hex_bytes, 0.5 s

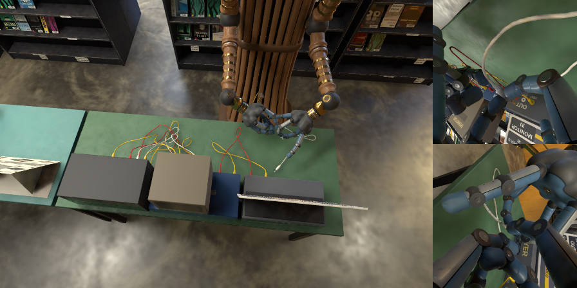R 259 1168 612, 82 40 -42, -20 -49 -85, 0, tips 0 15 156, 17 0 179, 0 -24 111, -17 0 178. L 289 1179 575, -69 67 -28, 68 73 7, 5, tips 0 13 161, 128 0 172, -1 -12 161, -115 0 177. Base. Camera 2061, -2 91 41, 100 3 0

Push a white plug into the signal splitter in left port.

80B7F79627717DB832FFF80080D7D4800800800800800800800800800800800800800800800FFF800800800800800800800800800800800800800800800
